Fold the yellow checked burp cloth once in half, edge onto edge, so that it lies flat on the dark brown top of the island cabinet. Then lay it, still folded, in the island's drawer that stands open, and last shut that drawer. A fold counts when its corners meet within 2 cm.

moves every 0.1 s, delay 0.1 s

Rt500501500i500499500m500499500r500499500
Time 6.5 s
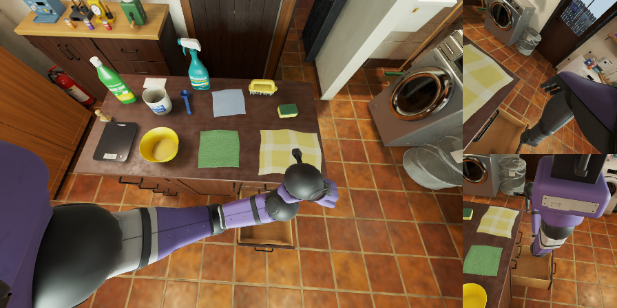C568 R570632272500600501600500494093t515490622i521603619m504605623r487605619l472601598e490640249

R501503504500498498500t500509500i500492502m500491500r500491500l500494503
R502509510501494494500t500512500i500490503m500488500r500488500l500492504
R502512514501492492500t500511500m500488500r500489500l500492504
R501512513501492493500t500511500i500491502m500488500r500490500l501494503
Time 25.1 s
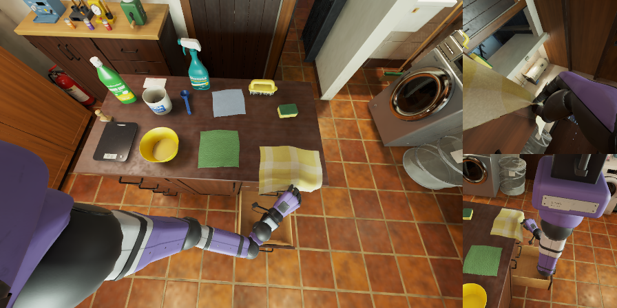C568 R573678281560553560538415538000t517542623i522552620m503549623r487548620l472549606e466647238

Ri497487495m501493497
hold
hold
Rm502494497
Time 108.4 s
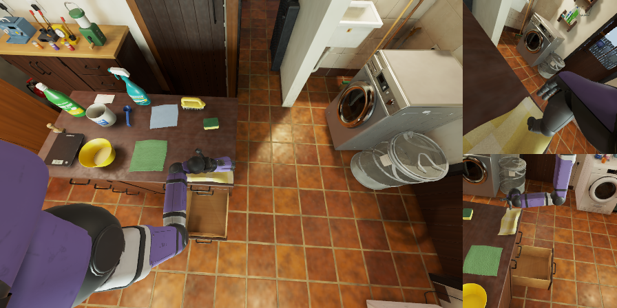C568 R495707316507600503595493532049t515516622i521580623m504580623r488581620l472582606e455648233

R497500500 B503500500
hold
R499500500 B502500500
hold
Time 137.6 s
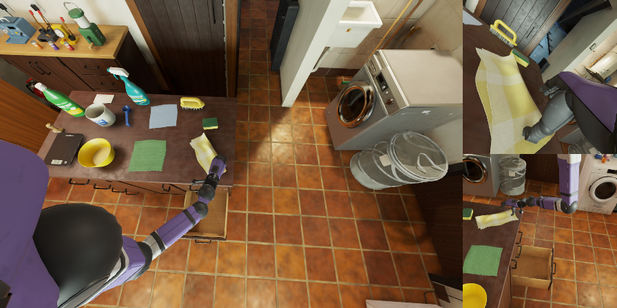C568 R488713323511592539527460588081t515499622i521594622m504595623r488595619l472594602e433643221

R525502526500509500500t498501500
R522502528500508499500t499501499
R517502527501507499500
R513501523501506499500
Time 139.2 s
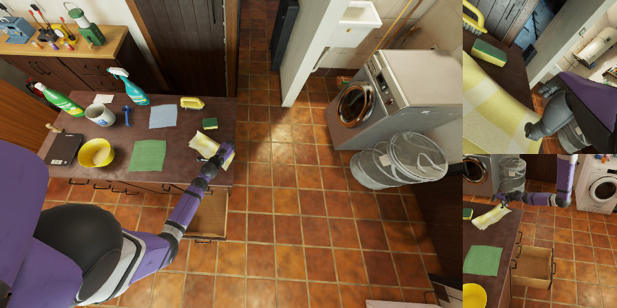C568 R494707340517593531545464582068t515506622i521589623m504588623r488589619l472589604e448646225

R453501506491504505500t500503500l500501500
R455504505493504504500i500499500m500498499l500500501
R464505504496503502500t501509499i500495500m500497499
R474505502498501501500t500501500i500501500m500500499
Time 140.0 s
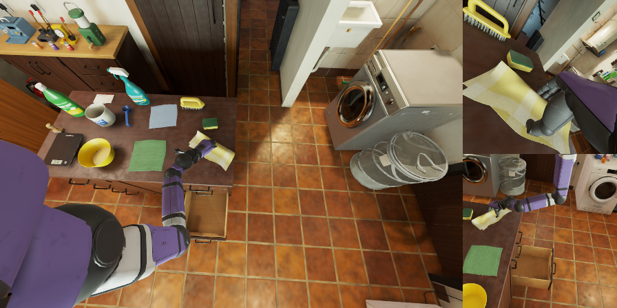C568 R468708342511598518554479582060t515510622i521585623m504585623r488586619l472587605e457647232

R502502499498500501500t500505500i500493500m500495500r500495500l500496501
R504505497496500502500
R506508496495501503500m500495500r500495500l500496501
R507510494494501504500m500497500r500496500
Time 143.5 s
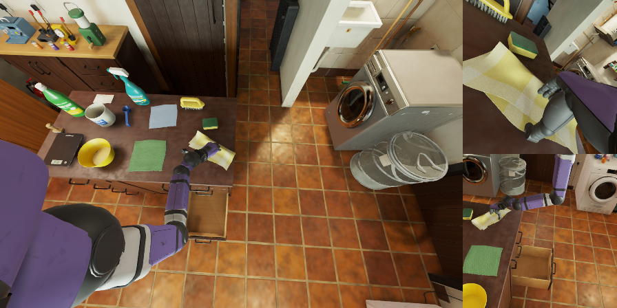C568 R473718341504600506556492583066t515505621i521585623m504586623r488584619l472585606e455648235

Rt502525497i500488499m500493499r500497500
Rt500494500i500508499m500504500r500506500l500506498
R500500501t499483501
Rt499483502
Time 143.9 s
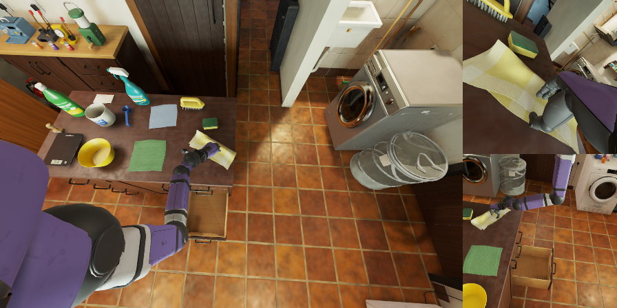C568 R473718341504600507556492583053t515516621i521583623m504585623r488586619l472587605e455648235

Rt500489500i500504500
Rt500492500
hold
hold
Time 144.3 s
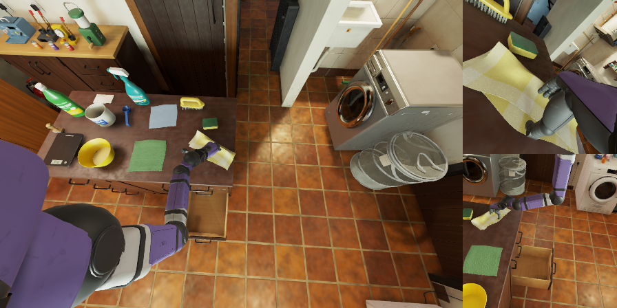C568 R473718341504600507556492583065t515507622i521587623m504587623r488588619l472588605e455648235

hold
R499494500500499500500
R497487501500497500500
R493487504500492500500t500501500
R489493507500487500500t500503500
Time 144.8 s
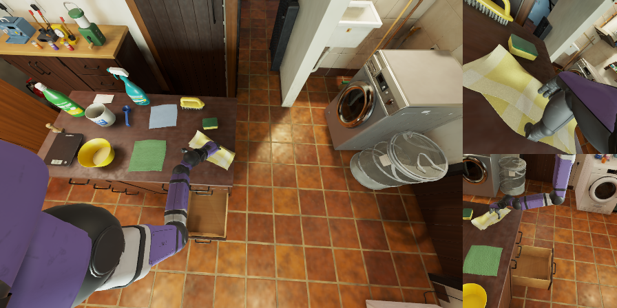C568 R472715341504600506554492584068t515504622i521587623m504587623r488588619l472588605e455648234

R486498510500484500500t500503500
R484500511500482500500t500502500
R483500512500481500500
R483500511500481500500
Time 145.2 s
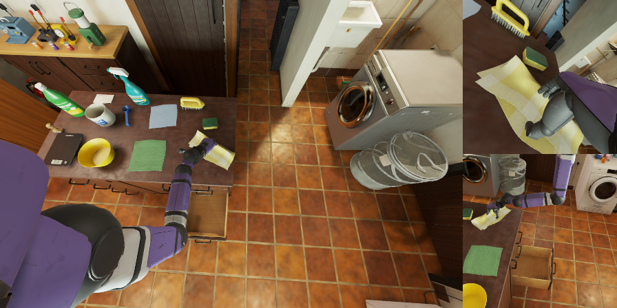C568 R466713346503600507531493595064t515508622i521587623m504587623r488588619l472588605e454648234

R485500510500483501500
R487502508500486501500
R491506506500490501500
R495510503
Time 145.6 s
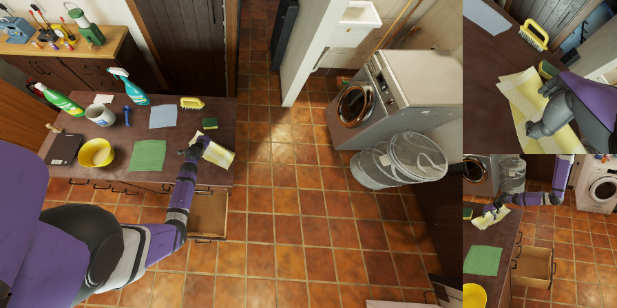C568 R460714349501600507511493599064t515508622i521587623m504587623r488588619l472588605e453648237

R499508501500498500500
hold
hold
hold
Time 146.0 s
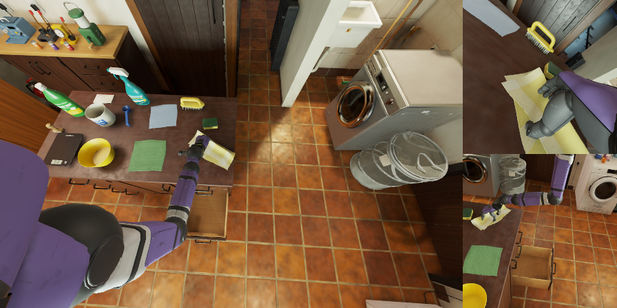C568 R459717350501600507506493600064t515508622i521587623m504587623r488588619l472588605e454648238

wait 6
R500501500
R500502500
R500503500
hold
R500502500
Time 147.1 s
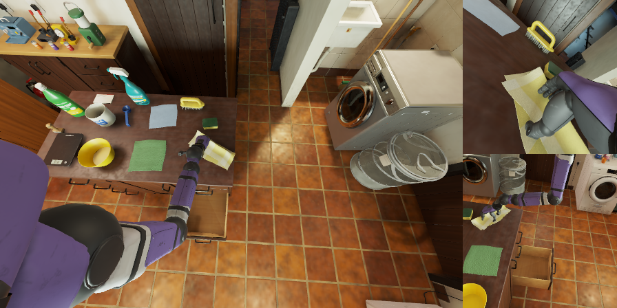C568 R459717350501600507506493600064t515508622i521587623m504587623r488588619l472588605e454648238

hold
R500502500
hold
R500500500
hold
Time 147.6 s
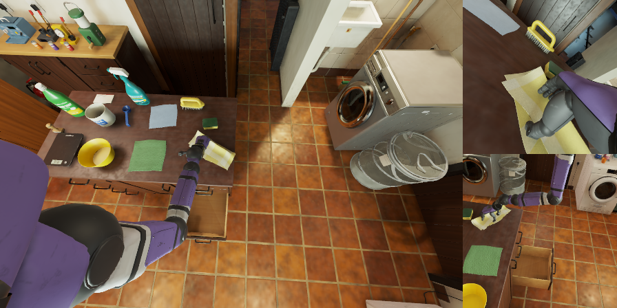C568 R459718350501600507506493600064t515508622i521587623m504587623r488588619l472588605e454648239

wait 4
R500501500
R500502500499500501500
hold
Rt500501501
hold
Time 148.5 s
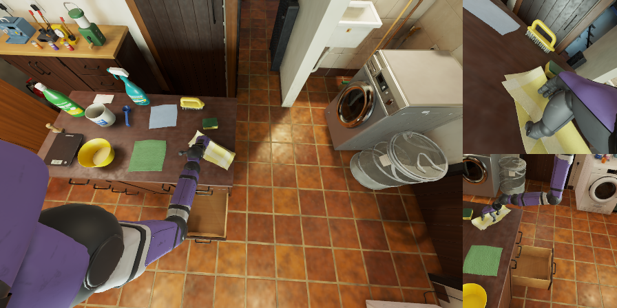C568 R459718350500600506506494600064t515508622i521587623m504587623r488588619l472588605e454648239

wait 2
Ri500512498m500512500r500507500l500509496
Ri500513497r500506500
Rm500511500r500505500l500509496
Rm500506500r500504500
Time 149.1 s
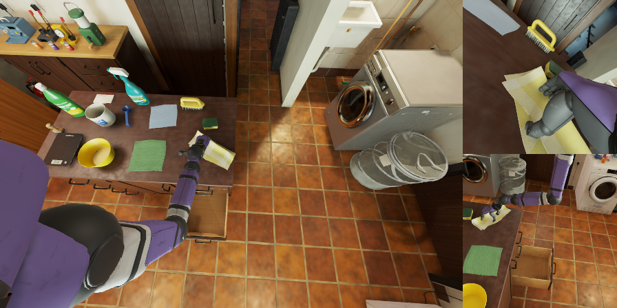C568 R459718350500600506506494600073t515508622i521596621m504596623r488592619l472595602e454648239

Rm500503500r500504500
Rr500504500
Rr500504500
Rr500504500
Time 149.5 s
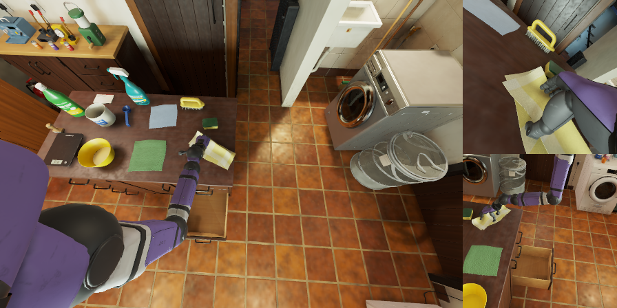C568 R459718350500600506506494600078t515508622i521600620m504601623r488598620l472599600e454648239

Rr500504500
hold
hold
hold
R499500496506500499500
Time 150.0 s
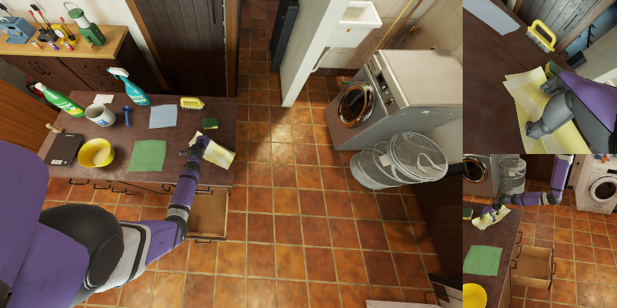C568 R459718350500600506506494600078t515508622i521600620m504601623r488602620l472599600e454648239

R499498493511500499500
R498497487514500499500
R497497485515500499500t501499500
R496498478513500499500
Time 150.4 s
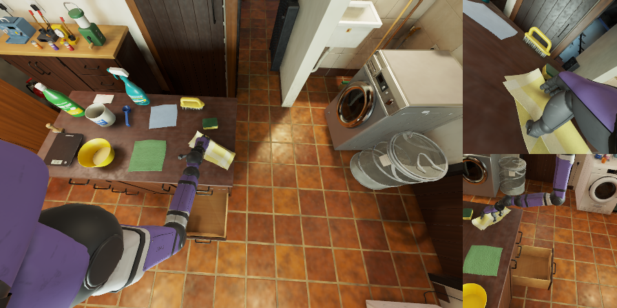C568 R459716348501598518506482598076t515510623i521600620m504601623r488602620l472599600e453647232

R497499484
R499500492503500500500
hold
hold
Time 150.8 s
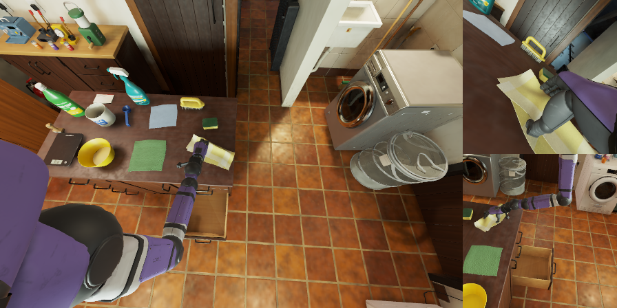C568 R458715343502596529505471595075t515510622i521600620m504601623r488602620l472599600e452646224

hold
R500501499501500500500
R499501497
R497501492501500500500
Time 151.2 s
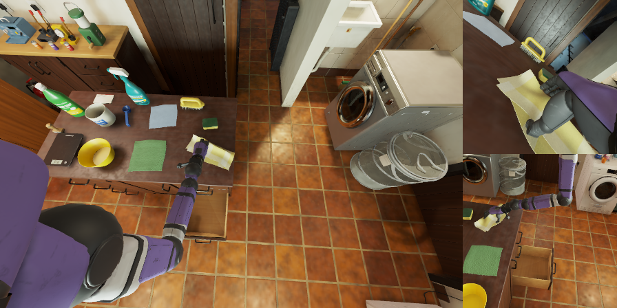C568 R458715343502595530505470595075t515511622i521600620m504601623r488602620l472599600e452646223

R496501487
R494501480
R492501475
R490501471
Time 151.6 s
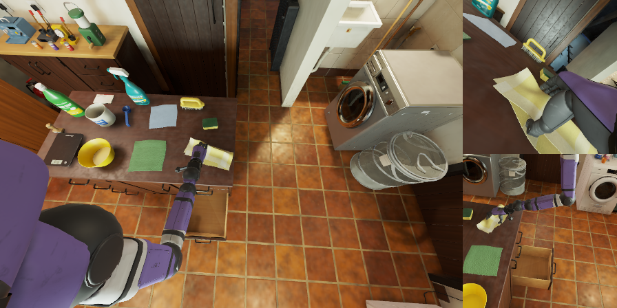C568 R455715335502595531505469595074t515512622i521600620m504601623r488602620l472599600e452644216

R490501471
R490501472
R491501474
R493501479
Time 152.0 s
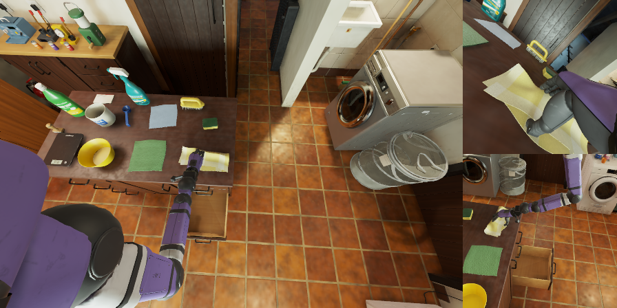C568 R451715324502595531505469595074t515512622i521600620m504601623r487602620l472599600e457641206

R495501484
hold
R499501497
hold
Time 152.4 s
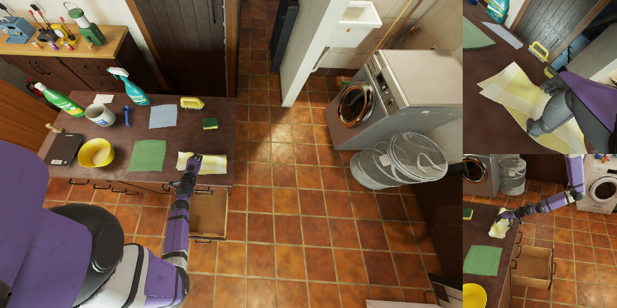C568 R450715320502595531505469595074t515512622i521600620m504601623r488602620l472599600e461639204

R500501499
R500500499
R501497500
R503493503
R509490509
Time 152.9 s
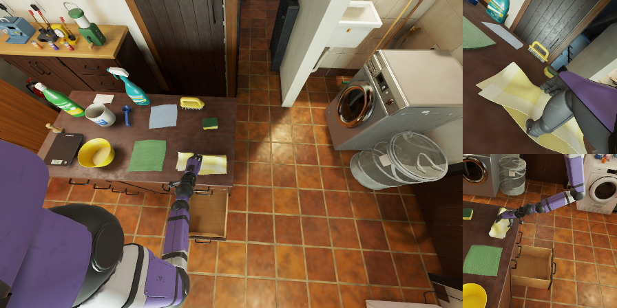C568 R450715319502595531505469595075t515511622i521600620m504601623r488602620l472599600e461639203

R515491515
R519496519
R520501520
R514506514
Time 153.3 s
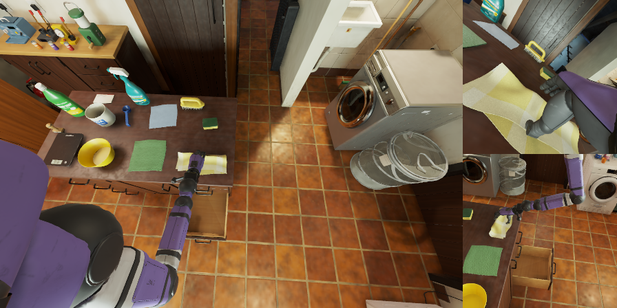C568 R456712325502595531505469595076t515509622i521600620m504601623r488602620l472599600e450641206

R507508507
R502507501
R501504501
hold
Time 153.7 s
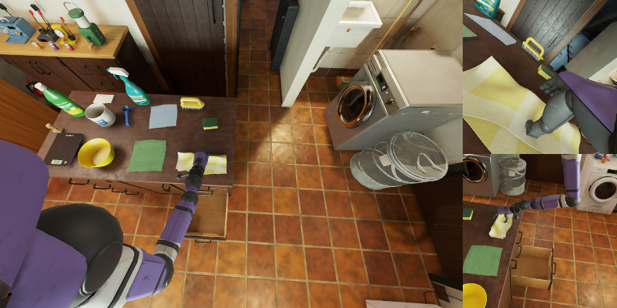C568 R460715329502595531505469595076t515509622i521600620m504601623r488602620l472599600e447643212

R500501499
R500501495
R499501490
R498501483
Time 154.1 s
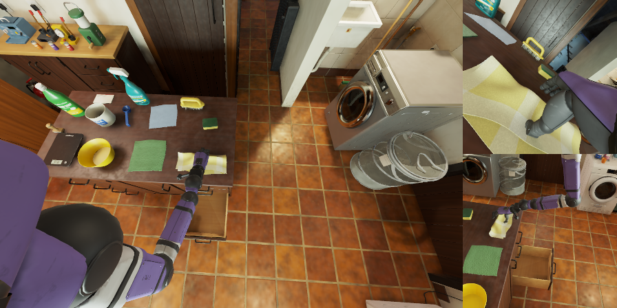C568 R460715328502595531505469595076t516510622i521600620m504601623r488602620l472599600e447642211

R497501478
R497501474
R497501473
R498501472
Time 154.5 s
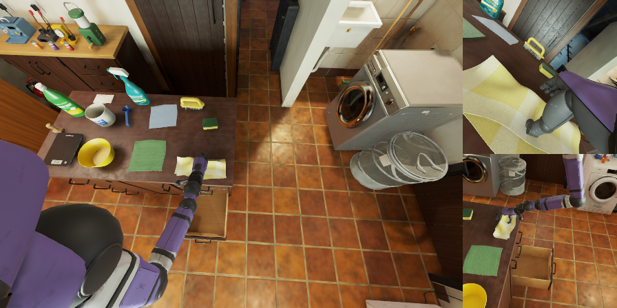C568 R459715320502595531505469595075t515511622i521600620m504601623r488602620l472599600e443640205

R498501473
R497501478
R497500483
R499500488
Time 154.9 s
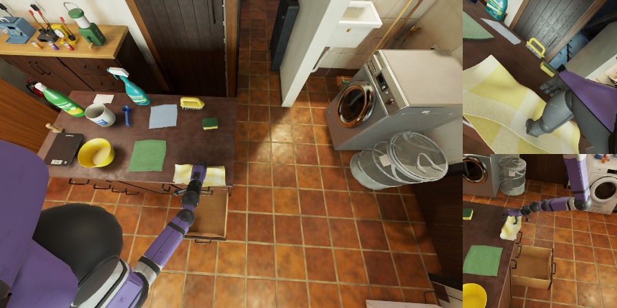C568 R458715309502595531506469595074t515512622i521600620m504601623r488602620l472599600e431635201

R499500493
R500500498
hold
hold
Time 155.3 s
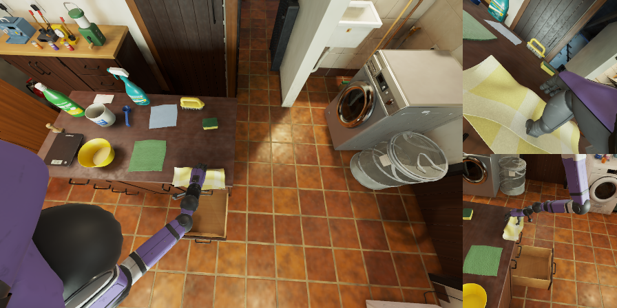C568 R458715306502595531505469595075t515511622i521600620m504601623r488602620l472599600e420634206

R501501502
R503502505
R507502509
R510502513
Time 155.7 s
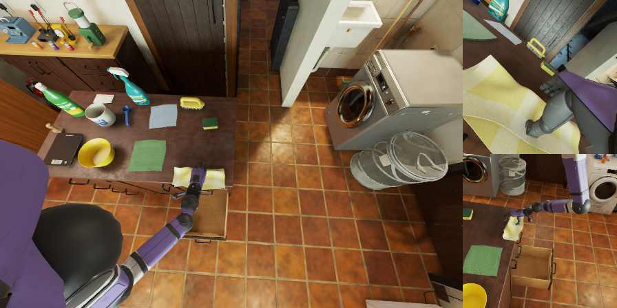C568 R458715306502595530505469595076t516510622i521600620m504601623r488602620l472599600e422634205

R512502516
R512502516
R511502515
R509502513
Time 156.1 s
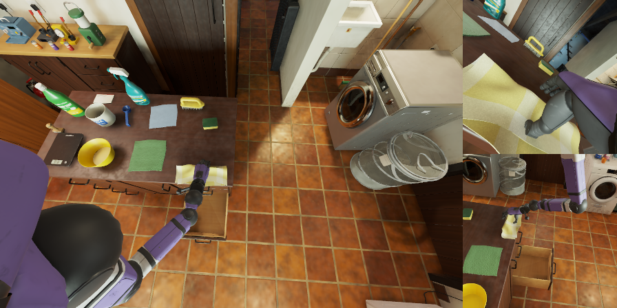C568 R462715312502595530505470595077t517509622i521600620m504601623r488602620l472599600e427637209

R505502508
R502502504
hold
hold
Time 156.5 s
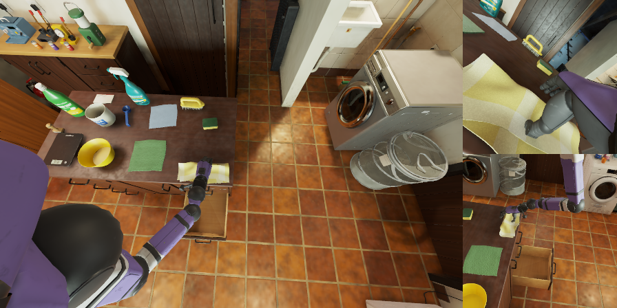C568 R464715315502595530505470595077t516509622i521600620m504601623r488602620l472599600e429639211

hold
R500495499
R499490495500500500500
R496490487498501500500
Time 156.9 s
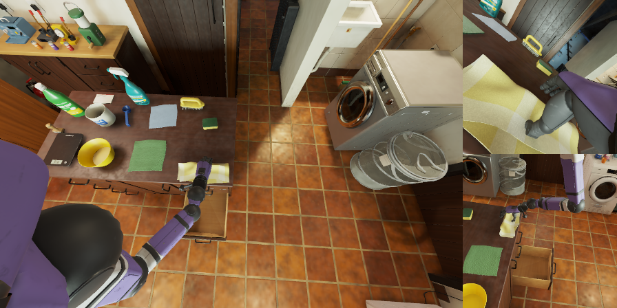C568 R464714315502595530505470595077t516509622i521600620m504601623r488602620l472599600e429639210

R494495481496502500500
R493498480496502500500
R495499485497502500500
R498499492
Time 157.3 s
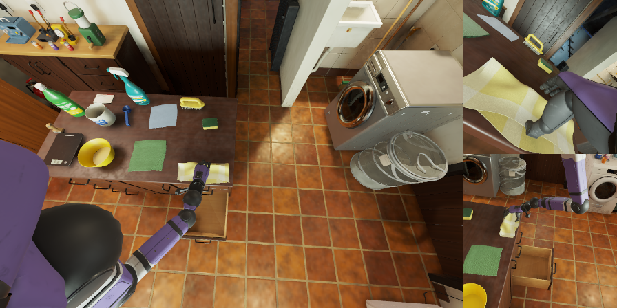C568 R462712307502597525508475596077t516509622i521600620m504601623r488602620l472599600e423635205

R499500497
hold
hold
Ri500494502m500494500r500497500l500495503
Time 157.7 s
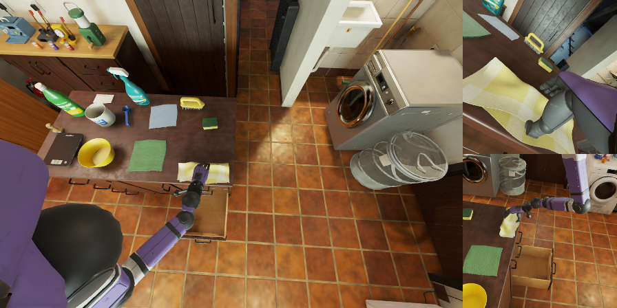C568 R462712306502597525508475597077t516509622i521600620m504601623r488602620l472599600e423634205

Ri500485503m500484501r499488502l500491504
Ri501484503m500484501r499484503l500491504
Ri500484502m500486501r499484502l500493503
Ri500484500m500488500r500484500
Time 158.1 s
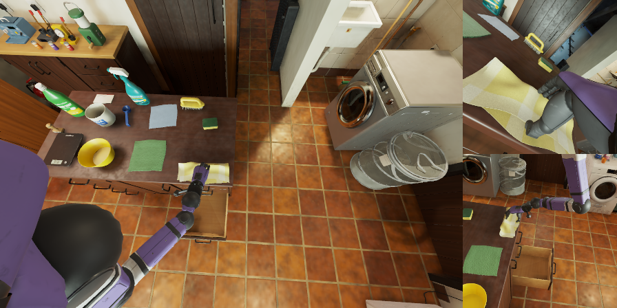C568 R462712306502597525508475597062t516509622i522585623m504586624r487589622l472590604e423634205

Ri499485500m500488500r501487499
Rm500488499r501489499
Rm500490499r501492498
Ri500499500m500494499r500494498
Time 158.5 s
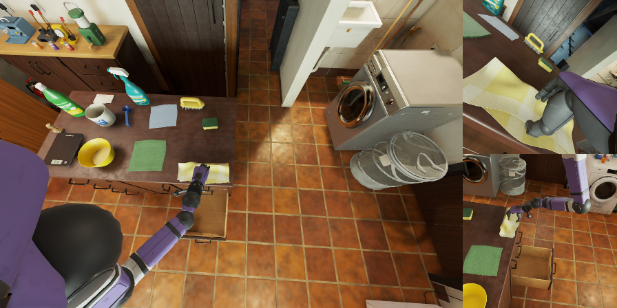C568 R462712306502597525508475597046t515509623i521569624m504572624r487573621l472587605e423634205

Ri500502500
hold
hold
R501503500496500501500
R501506501493500501500
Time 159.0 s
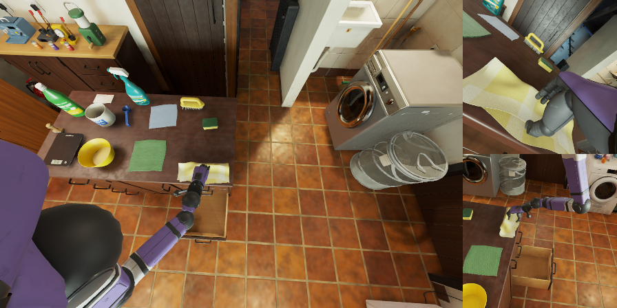C568 R462712306502597525508475597045t515509622i521570624m504568623r487568619l472587605e423634205

R502509503490500501500
R501511503489500501500
R501509503490500500500
R501507501492500500500
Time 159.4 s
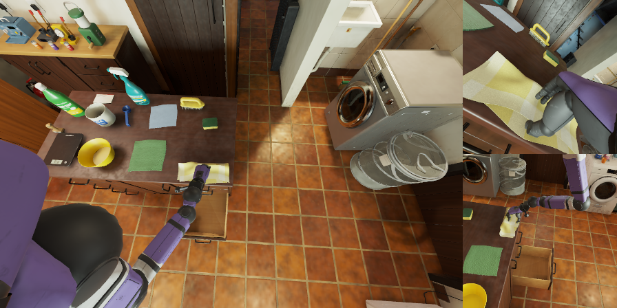C568 R462715307501599512509488599045t515509622i521570624m504568623r487568619l472587605e433637203

R501506500
R500505501
hold
hold
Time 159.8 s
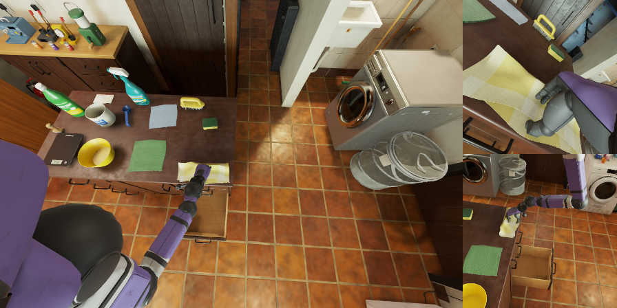C568 R462718307501600505509495599045t515509622i521570624m504568623r487568619l472587605e438638204

R500502499
hold
hold
R499502500499500500500
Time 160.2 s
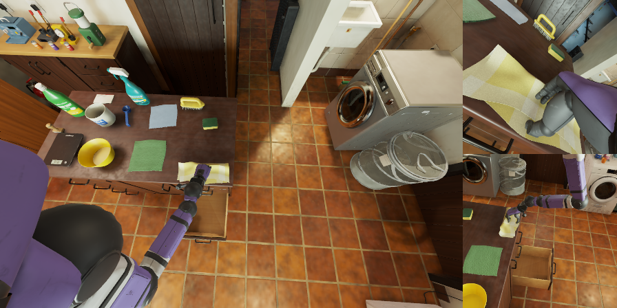C568 R462718307501600504509496600045t515509622i521570624m504568623r487568619l472587605e438638204

R499502500498500500500
R500502500
hold
R500502500500500500500
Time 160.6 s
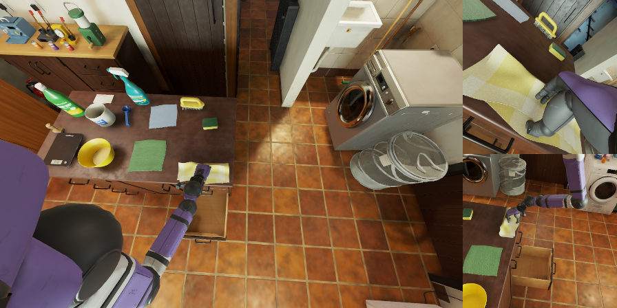C568 R462718307501600502509498600045t515509622i521570624m504568623r487568619l472587605e439639204

hold
hold
hold
hold
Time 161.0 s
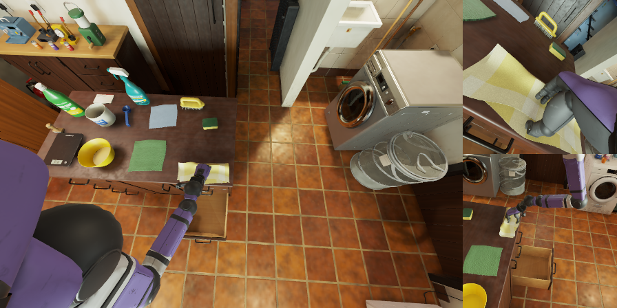C568 R462718307501600502509498600045t515509622i521570624m504568623r487568619l472587605e439639204

hold
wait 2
R500502499499500501500
R500503500498500501500
R500503500498500500500
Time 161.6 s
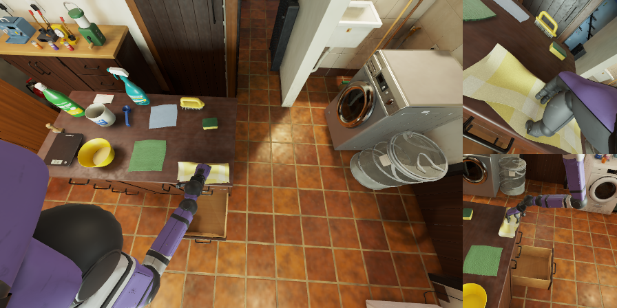C568 R462718307500600500509500600045t515509622i521570624m504567623r487568619l472587605e439639205

hold
hold
R500502498500500500500
R500502498501500500500
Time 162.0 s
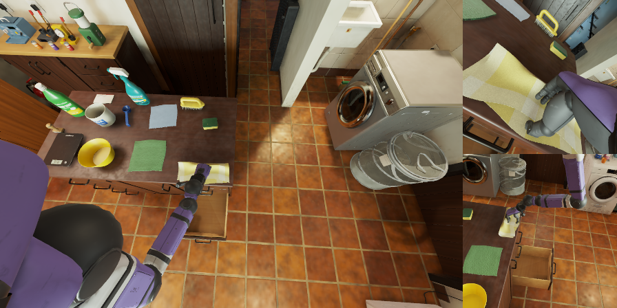C568 R462718307500600500509500600044t515509622i521570624m504567622r487568619l472587605e440639205

hold
hold
hold
Ri500510500m500510500r500511500
Ri500511500m500511501r501514501
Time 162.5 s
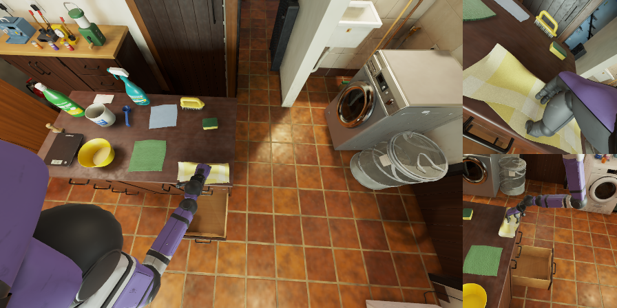C568 R462718307500600501509499600045t515509622i521570624m504567623r487568619l472587605e439639205

Ri500511500m500512501r501514501
Ri500511499m500512500r500513500
Ri500511499m500512500
Ri500509499m500511500
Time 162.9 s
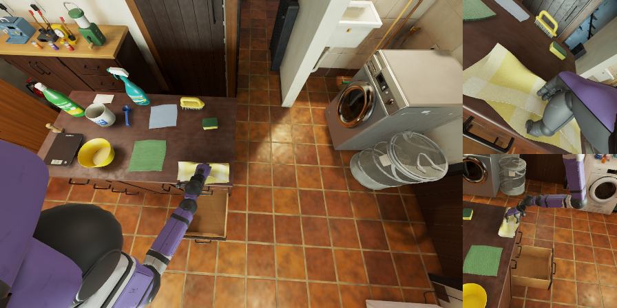C568 R462718307500600501509499600056t515510622i521582624m504580623r488586620l472587605e439639205

hold
hold
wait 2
Ri501492501m500489500r500486500
Ri501489501m500490501r500484500
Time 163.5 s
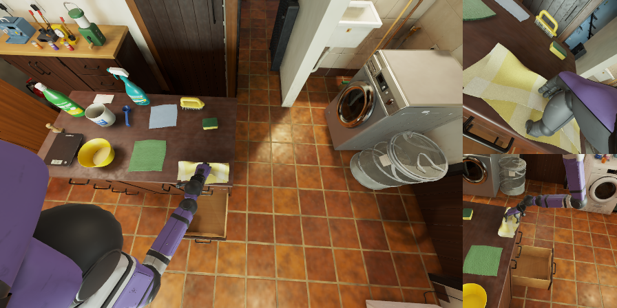C568 R462718307500600500509500600063t515510622i521589623m504587623r487589620l472587605e439639205

Rm500490501r500485499
Ri500494500m500490500
Ri499495500m500490499
R499503498i499495500r500499500
